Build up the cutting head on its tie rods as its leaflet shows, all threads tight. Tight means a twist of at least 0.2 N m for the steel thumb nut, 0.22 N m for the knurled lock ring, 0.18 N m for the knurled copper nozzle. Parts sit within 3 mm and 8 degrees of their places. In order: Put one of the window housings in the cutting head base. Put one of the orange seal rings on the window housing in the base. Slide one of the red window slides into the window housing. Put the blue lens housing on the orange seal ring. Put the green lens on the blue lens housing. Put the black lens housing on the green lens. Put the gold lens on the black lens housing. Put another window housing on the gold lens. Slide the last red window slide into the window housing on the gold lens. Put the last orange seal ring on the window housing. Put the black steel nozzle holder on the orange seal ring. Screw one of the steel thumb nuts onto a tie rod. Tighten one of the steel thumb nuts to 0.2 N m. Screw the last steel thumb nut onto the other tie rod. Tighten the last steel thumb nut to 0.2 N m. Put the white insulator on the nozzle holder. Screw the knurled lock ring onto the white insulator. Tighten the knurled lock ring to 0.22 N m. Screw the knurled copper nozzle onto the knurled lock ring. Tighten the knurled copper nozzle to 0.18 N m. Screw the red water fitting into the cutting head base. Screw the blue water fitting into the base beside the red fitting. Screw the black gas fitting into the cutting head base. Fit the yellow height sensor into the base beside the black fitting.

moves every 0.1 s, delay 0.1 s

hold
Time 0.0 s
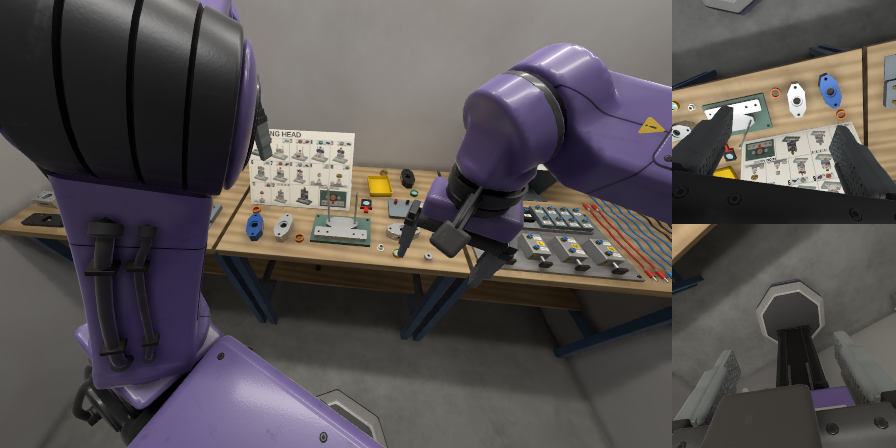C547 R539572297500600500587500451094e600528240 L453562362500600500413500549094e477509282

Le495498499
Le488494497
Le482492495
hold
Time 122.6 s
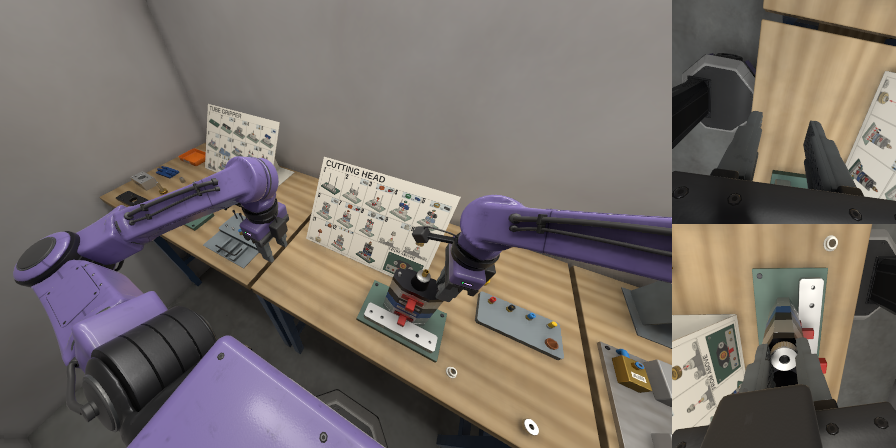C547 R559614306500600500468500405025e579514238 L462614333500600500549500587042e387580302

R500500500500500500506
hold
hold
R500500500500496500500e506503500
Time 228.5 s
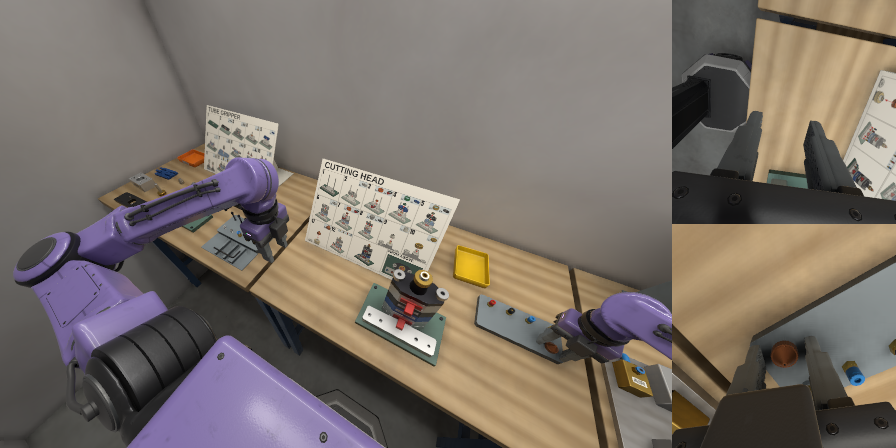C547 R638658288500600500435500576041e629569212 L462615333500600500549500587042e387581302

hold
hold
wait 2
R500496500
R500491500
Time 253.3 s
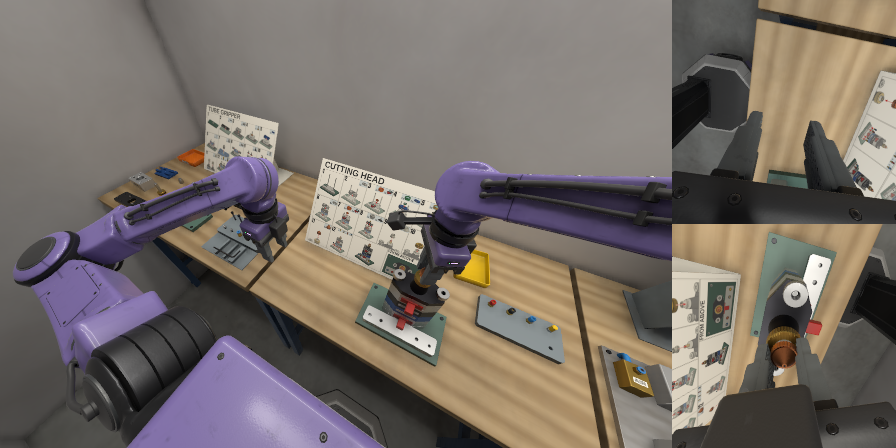C547 R547603310500600500483500401025e563509237 L463615333500600500549500587042e388580302

hold
hold
R501500500500506500500
R501500500500511500500
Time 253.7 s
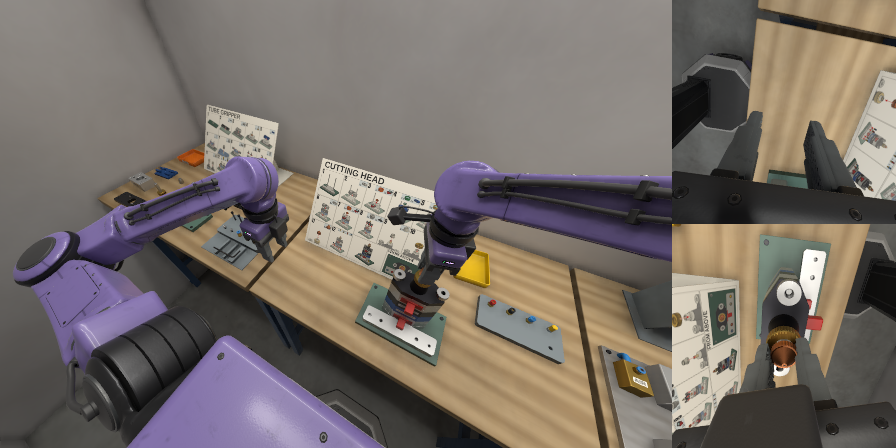C547 R547603310500600500479500402024e562509237 L463615333500600500549500587042e387580302

R501500500500511500500
hold
hold
hold
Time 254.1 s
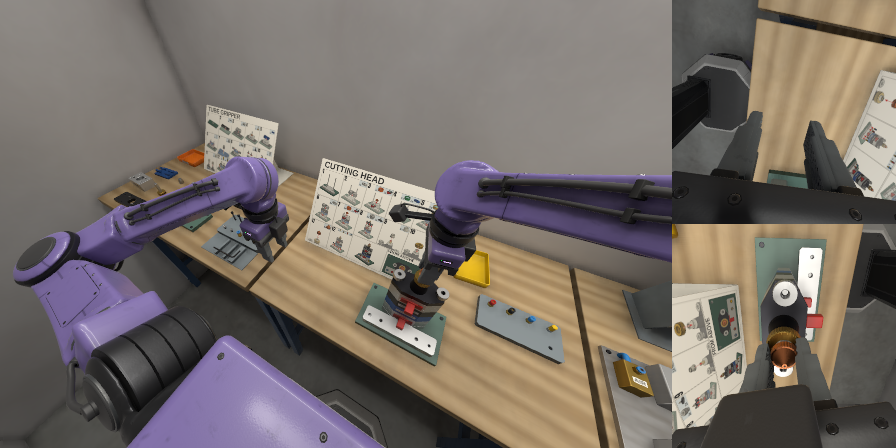C547 R547603310500600500470500405025e561509237 L462615333500600500549500587042e387580302

R500500500501501500510
R500500500501501500509
hold
hold
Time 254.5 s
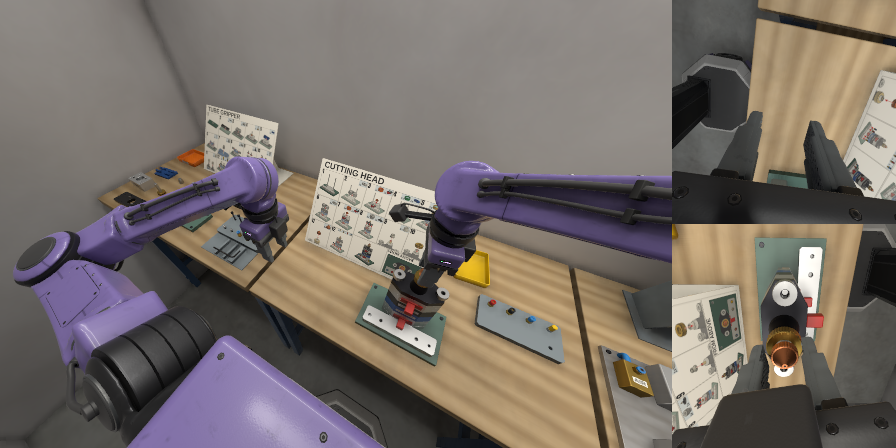C547 R547603310500600500469500405034e561509237 L462615333500600500549500587042e387580302

hold
hold
R500493500
R503486500
R513479501499496498500
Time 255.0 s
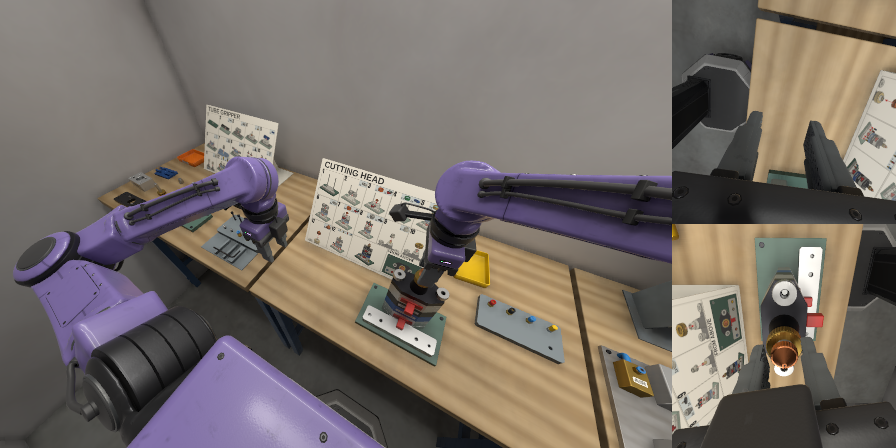C547 R547602310500600501469501405034e561508236 L462615333500600500549500587042e387580302

R527480501499491497500
R546496503498485495500
R561516505498481494500e530508508
R570533506499478492500e534513514
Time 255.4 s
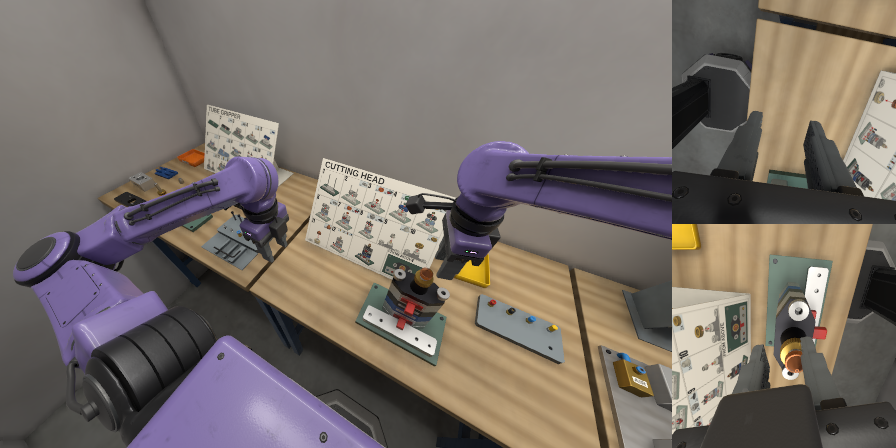C547 R560599311505600499483500401034e567509236 L463614333500600500549500587042e388581302

R573539507500477492497
R573541506500477492500
R571543505501478492500
R569546505501478492500
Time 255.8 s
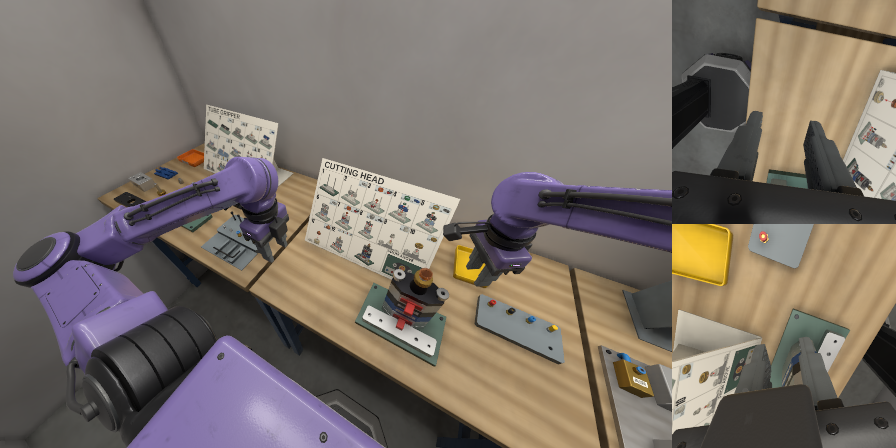C547 R584612313513599501509500400031e578515240 L462615333500600500549500587042e387581302

R566550506502478491500e532524515
R560556507503476491500
R552561507504474491500
R539562505504473491500
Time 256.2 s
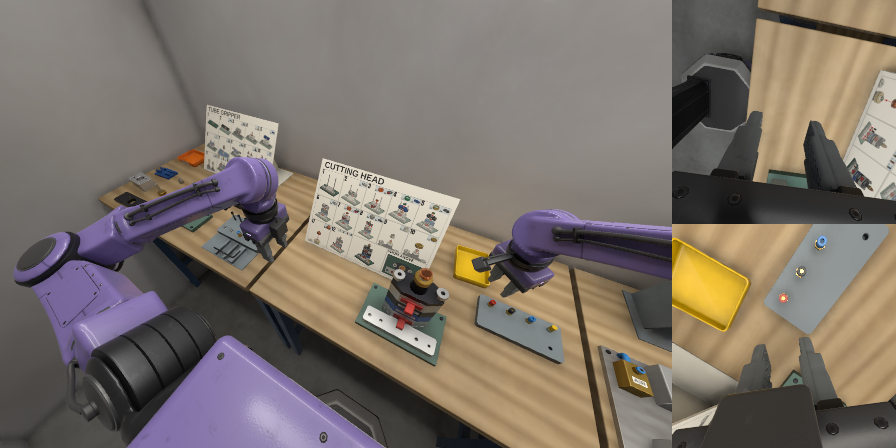C547 R605631315521597508536500407031e588524246 L462615333500600500549500587042e387581302

R526559504505475492500
R513546503504481494500e503521518
R505533502503488496500e500515513
R501517501e499508507
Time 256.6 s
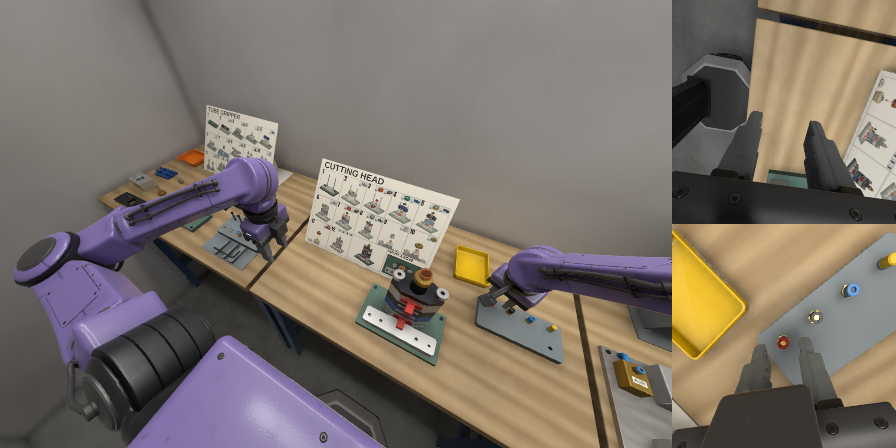C547 R612648316525595517557500418031e591532252 L462615333500600500549500587042e387581302

R500508500e498503504
Re499500501
hold
hold
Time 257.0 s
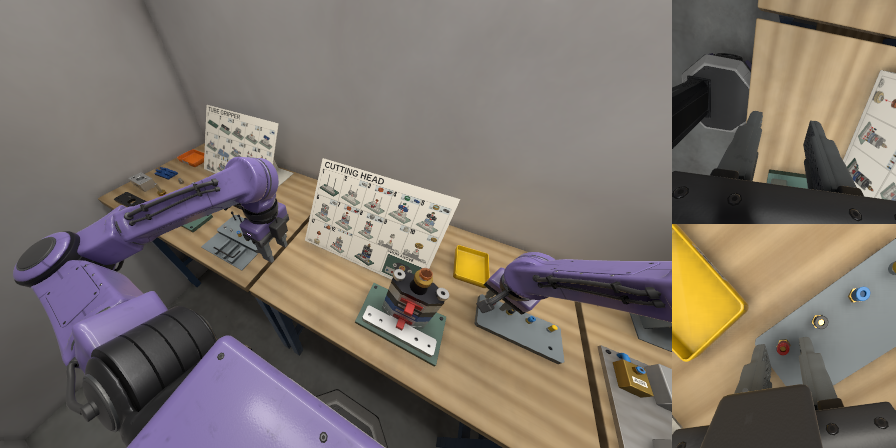C547 R612650316526595518558500419031e591533253 L462615333500600500549500587042e387581302

R500506501
R500512502
R500517501
R500517501
R500512500
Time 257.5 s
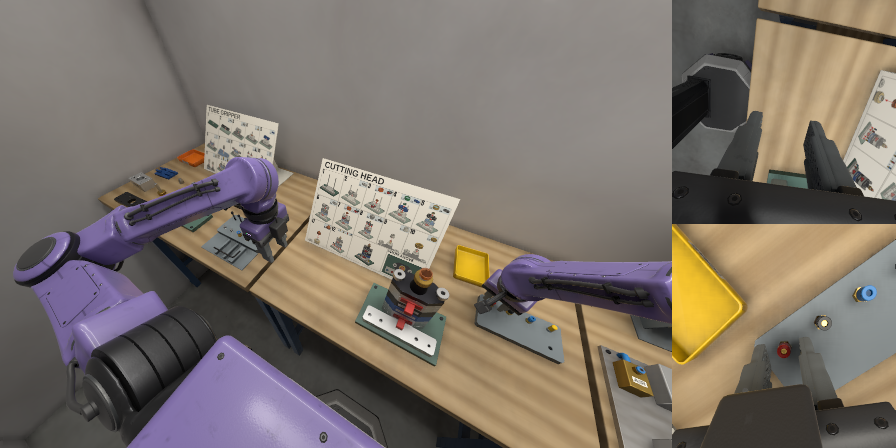C547 R612653317526595518558500419031e590535256 L462615333500600500549500587042e387581302

hold
hold
R500500500500500500470
hold
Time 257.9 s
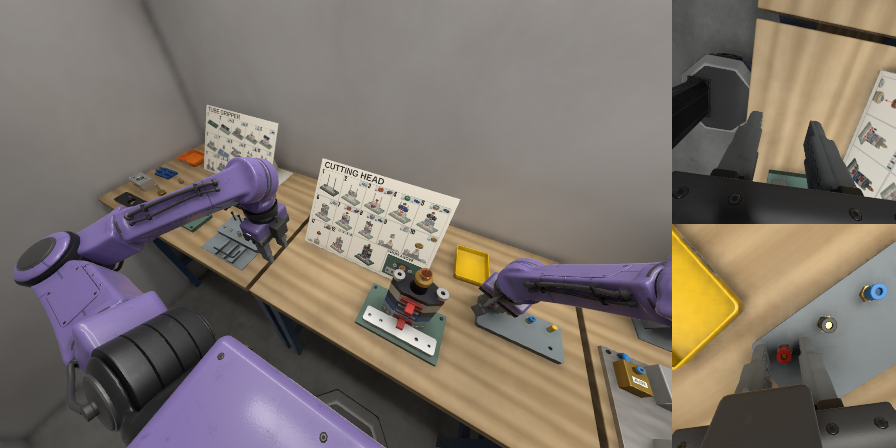C547 R612656317526595518558500419031e590536257 L462615333500600500549500587042e387581302

R500500500
hold
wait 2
R500496500
R500491500
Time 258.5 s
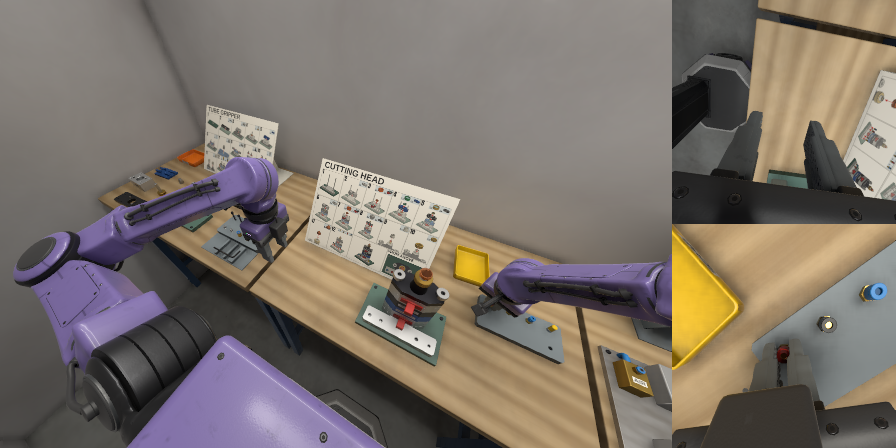C547 R612656317526595518558500419012e590536257 L462615333500600500549500587042e387581302

R500484500
R500478499
R500465499
R500451500e506475472
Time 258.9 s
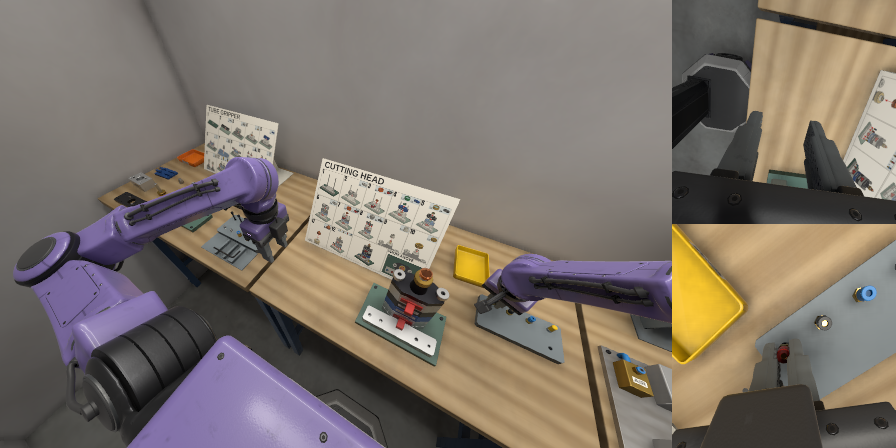C547 R612649316526595518558500419012e590532253 L462615333500600500549500587042e387581302

R500436500e507470464
R500426500e507470459
R499420500e503470458
R497419499e499473460
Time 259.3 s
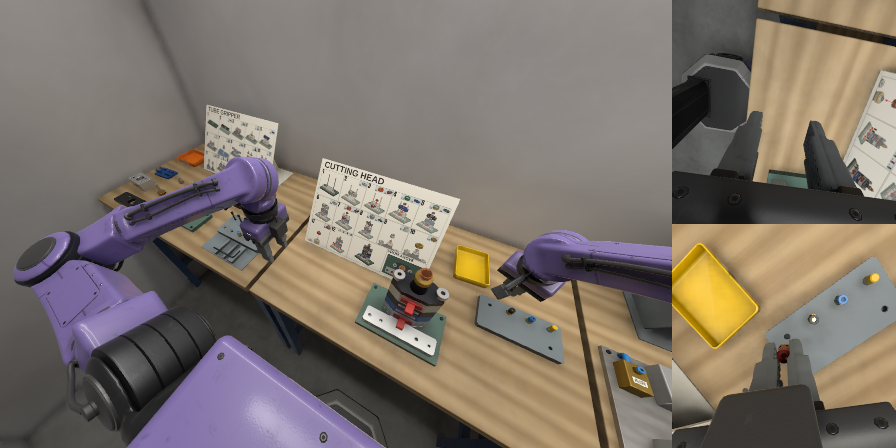C547 R612626317526595519558500419012e592522240 L462615333500600500549500587042e387580302

R490420496e493474462
R480424492e487474464
R462435486e479474466
R447450480
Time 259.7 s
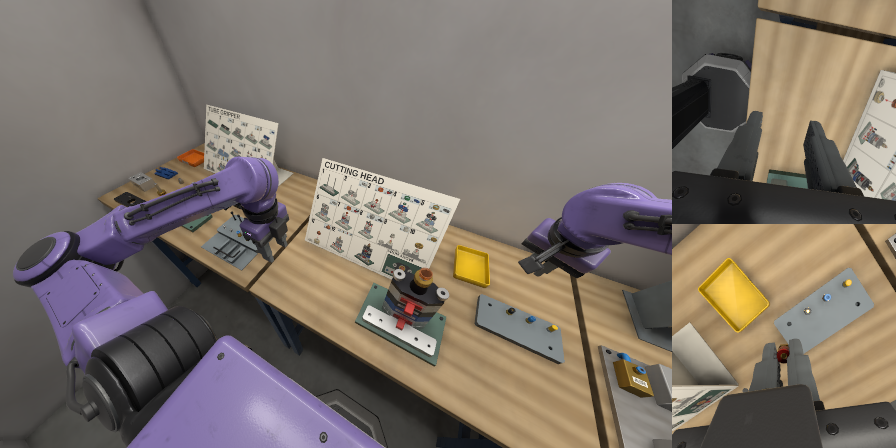C547 R606600314526595519558500419012e588513228 L462615333500600500549500587042e387580302

R434472476
R427491473e467482480
R424508472e480489487
R424516472e496497494
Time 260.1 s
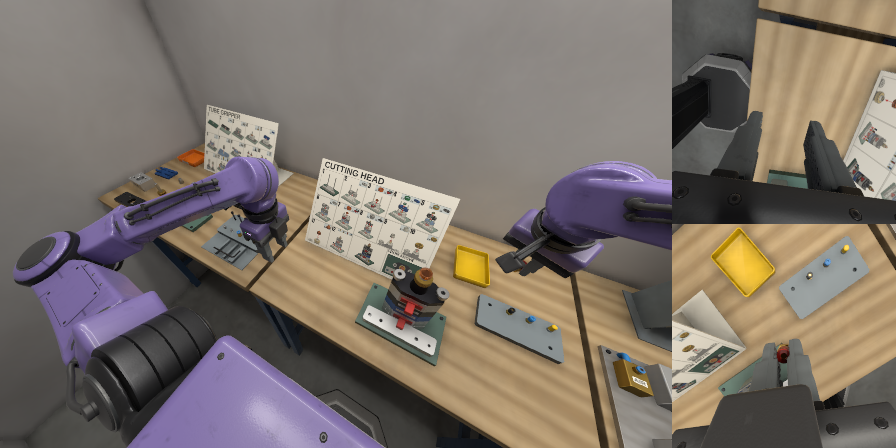C547 R584594306527595519558500419012e578506220 L463615333500600500549500587042e388580302

R425519472e507502502
R426520472e510506511
R425520472e509508519
R424521472e505511528
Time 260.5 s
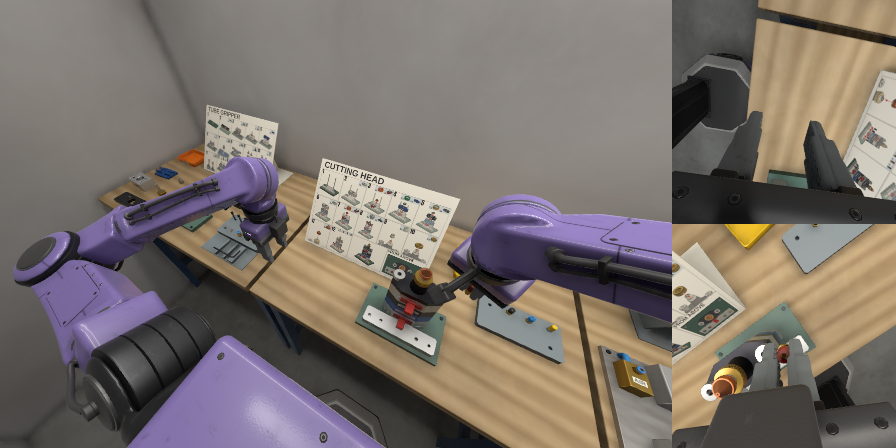C547 R558600297527595518558499419012e579507223 L462615333500600500549500587042e387580302

R423520472e492508531
R424520472e473502528
R424520472e455497523
R425523473e445498521
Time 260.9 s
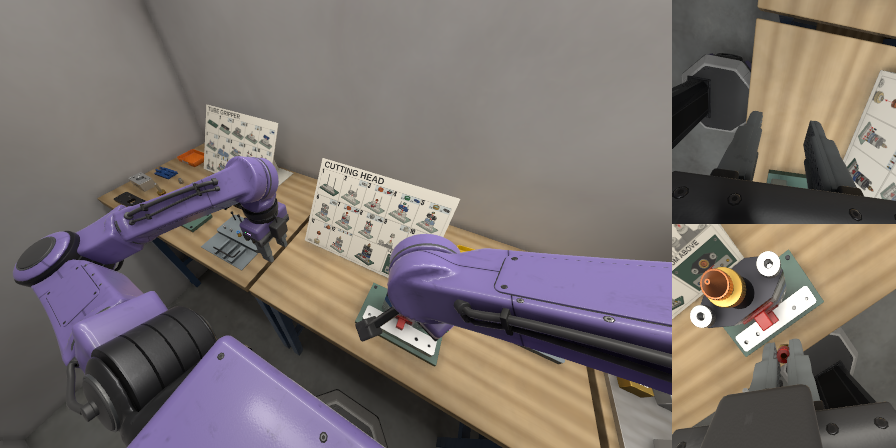C547 R533606288527595518558499419012e572508232 L462614333500600500549500587042e387580302

R432532482e442505525
R445542495e445513531
R476550516e462519535
R507551534e485524538
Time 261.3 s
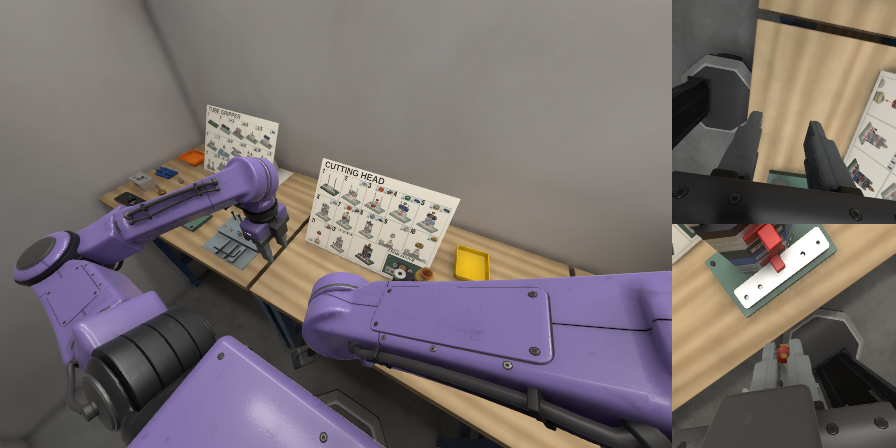C547 R515619285527595518558499419012e554511241 L463614333500600500549500587042e388580302

R533549546e512530542
R543547548e524533541
R540548541e527537540
R531548531e518535534
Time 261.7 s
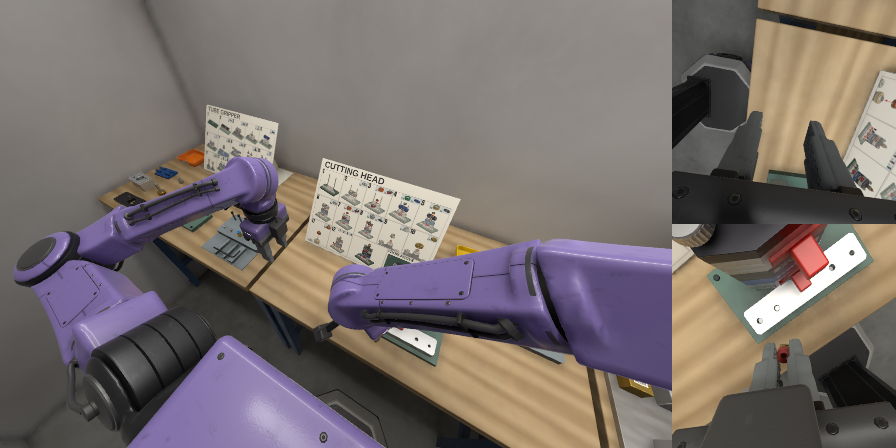C547 R526635300526595517558499419012e558522255 L462614333500600500549500587042e387581302

R518541518e508529525
R508531508e503521517
R502518502e502513510
R500508500
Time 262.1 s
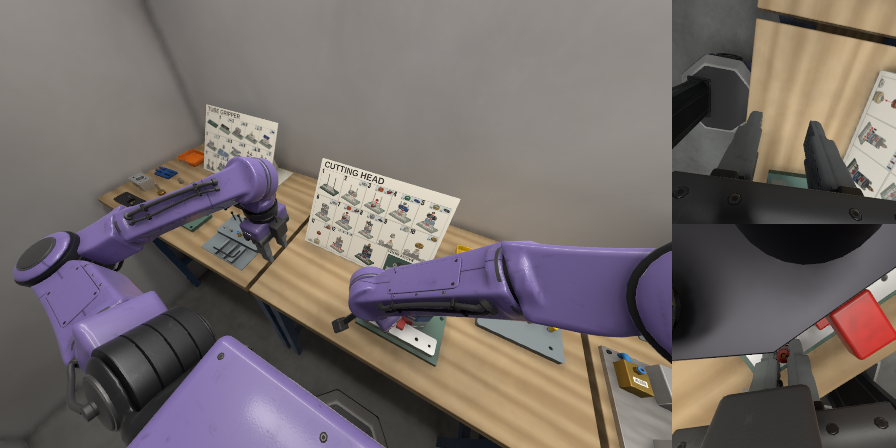C547 R531646304526595518558499419012e561530262 L463614333500600500549500587042e387580302

hold
hold
hold
R500502499
R500505499
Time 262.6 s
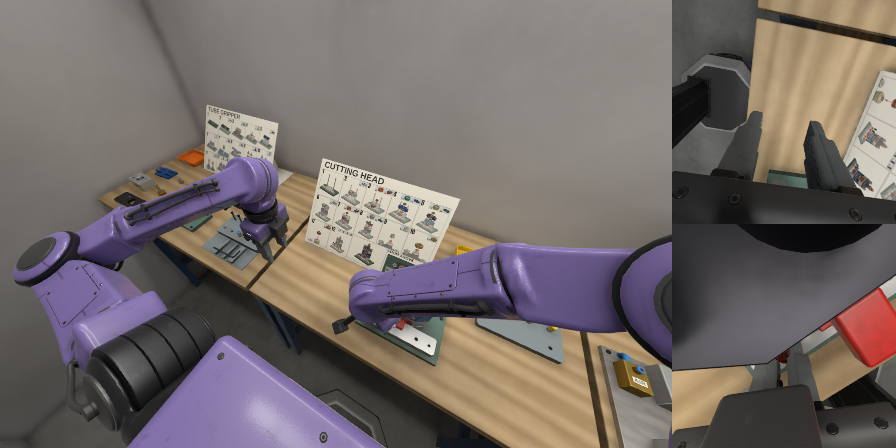C547 R530647304526595518558500419012e561531263 L462615333500600500549500587042e387581302

R500507499
R500508499
R500507500e501506504
R500507500e505507505
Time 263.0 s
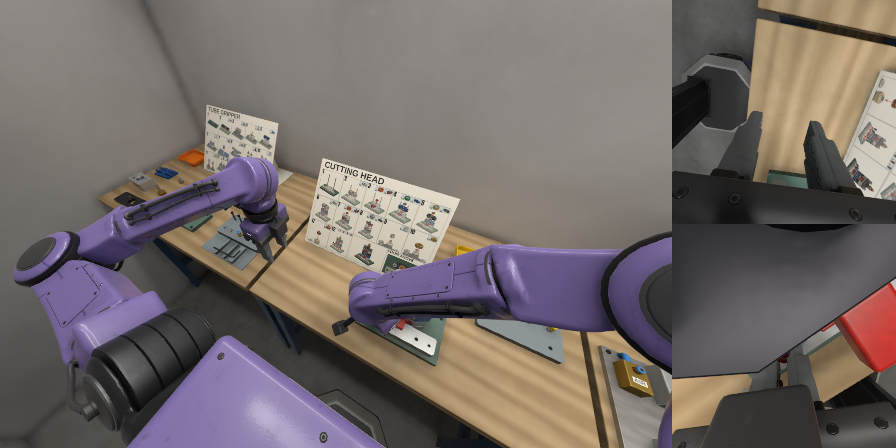C547 R530649304526595518558499419012e560532264 L462615333500600500549500587042e387581302

R500506500e506507504
hold
hold
hold
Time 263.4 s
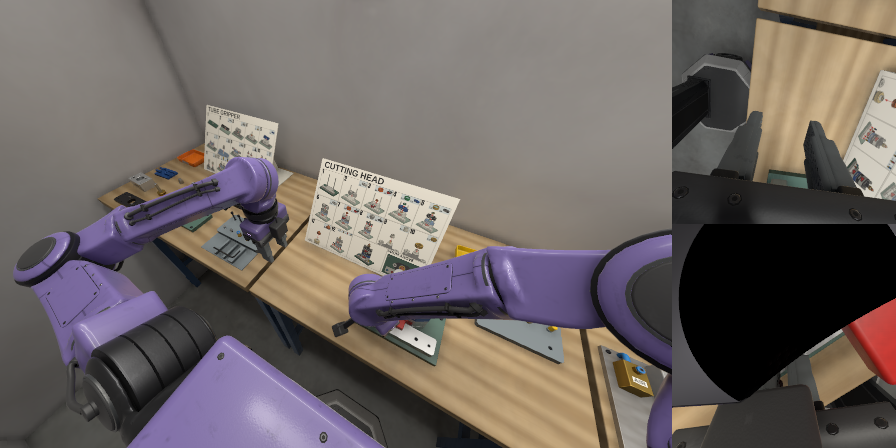C547 R530651304526595518558500419012e561534265 L462615333500600500549500587042e387580302

hold
R499503500
R499505500
R499507500e502506504
R499510500500500501500e505509505
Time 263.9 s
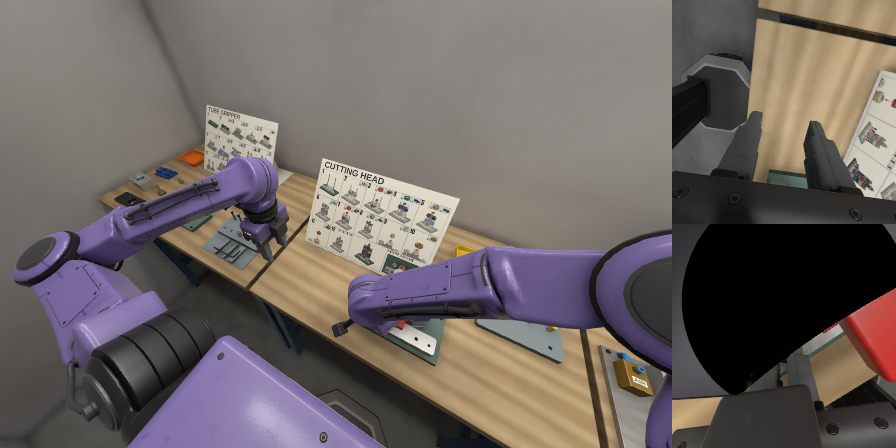C547 R530651305527595519558500419012e560534265 L462614333500600500549500587042e387581303

R500512500e509512507
R500513500e508513507
Re506511506
hold
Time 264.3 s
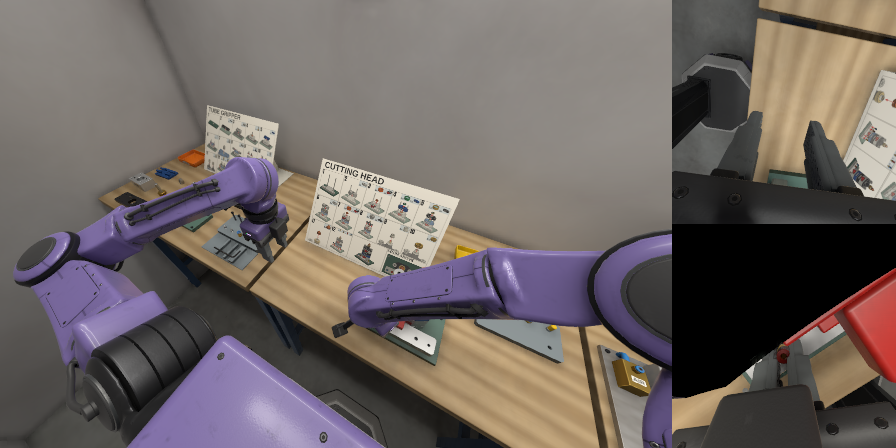C547 R531652305527594519558500419012e563536267 L462615333500600500549500587042e387581303

hold
hold
R500508500499500502506
R500505500
R500501500
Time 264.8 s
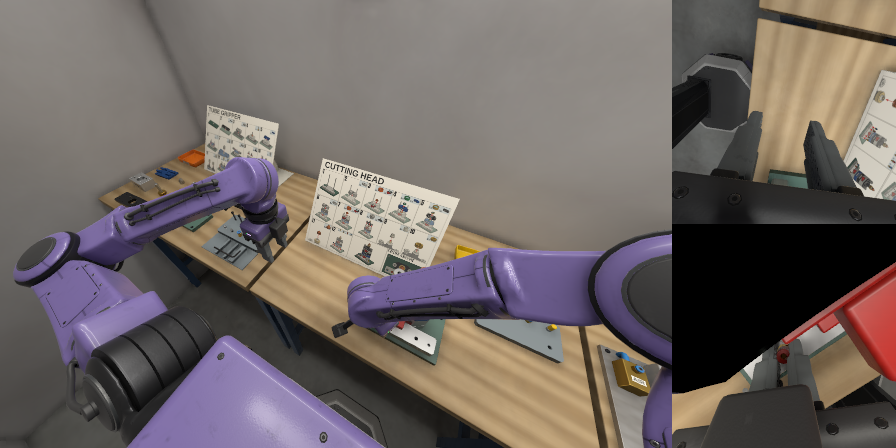C547 R531652305526594519558500419012e564536267 L462615333500600500549500587042e387581303

R500498500
hold
hold
hold
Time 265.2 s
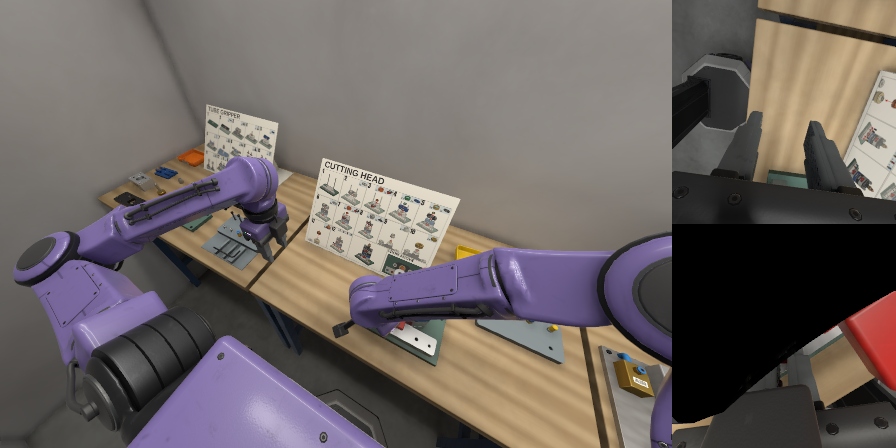C547 R530651304525595518558500419012e564536265 L462614333500600500549500587042e387580302

R499498500500500500510
R499498500500500499509
hold
hold
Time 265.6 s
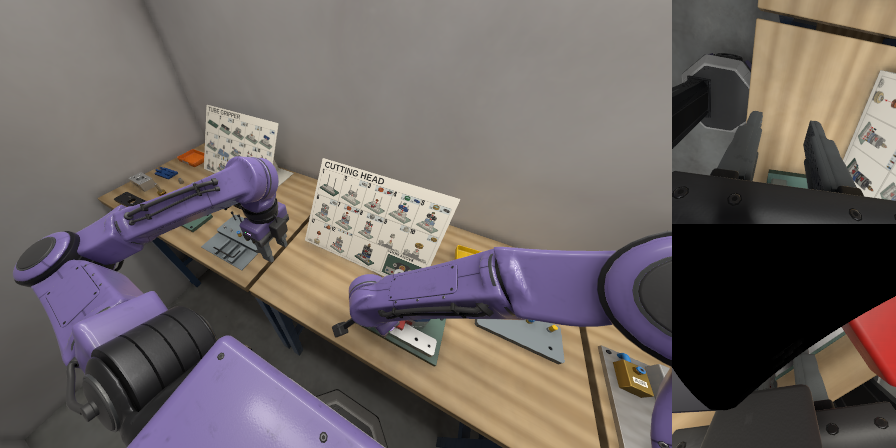C547 R530651304526595518558500419021e564536266 L462615333500600500549500587042e387580302

R501500500
hold
hold
hold
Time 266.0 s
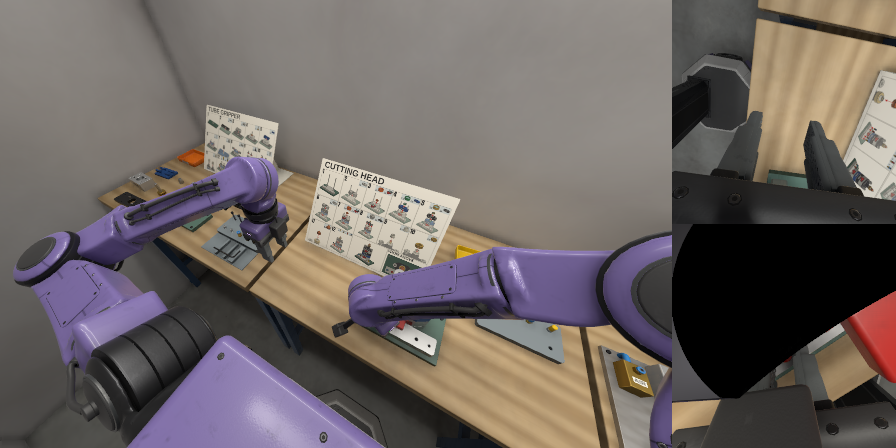C547 R530651304526595518558500419021e564536265 L462615333500600500549500587042e387580302

R500494500
R500486498
R502474491500499501500e513484487
R505467480500498501500e519476480
R511466462499497501500e525470471
